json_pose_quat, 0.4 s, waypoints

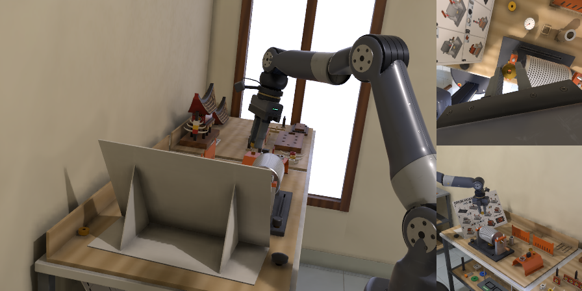R 469 -392 256, 15 10 -98, 51 -86 -1, 25. Base. Camera 336 949 634, 17 -94 -28, -98 -20 9
{"arm": {"position": [0.469, -0.392, 0.256], "rotation": [0.026, -0.960, -0.265, -0.084], "gripper": 0.025}, "base": [0.000, 0.000, 0.000]}

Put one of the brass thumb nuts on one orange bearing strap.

{"arm": {"position": [0.469, -0.397, 0.189], "rotation": [0.026, -0.952, -0.293, -0.084], "gripper": 0.017}}
